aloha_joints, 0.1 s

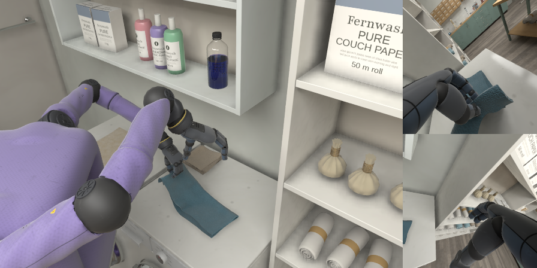R joints 119 -1 -91 76 -99 87 -103, 490 73 510, 0 0 -100, 100 0 0, 83, tips 17 -11 104, 26 92 107, 7 92 107. L joints 36 87 -63 110 101 -30 -35, 371 401 165, 0 -2 -100, -73 68 -2, 5, tips 16 -20 106, 26 -40 106, 7 -40 106. Torso joints 498. Camera 478 -628 1062, 1 82 -57, 100 -4 -5
[0.626, 1.519, -1.106, 1.915, 1.758, -0.517, -0.607, 0.06, 0.016, -0.020, 0.106, 0.026, -0.040, 0.106, 0.007, -0.040, 0.106, 2.084, -0.017, -1.581, 1.329, -1.725, 1.525, -1.791, 1.00, 0.017, -0.011, 0.104, 0.026, 0.092, 0.107, 0.007, 0.092, 0.107, 0.498]

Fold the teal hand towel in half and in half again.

[0.594, 1.532, -1.122, 1.889, 1.842, -0.490, -0.737, 0.00, 0.021, -0.056, 0.091, 0.026, -0.020, 0.092, 0.007, -0.029, 0.100, 2.084, -0.017, -1.582, 1.329, -1.725, 1.525, -1.791, 1.00, 0.017, -0.011, 0.104, 0.026, 0.092, 0.107, 0.007, 0.092, 0.107, 0.498]
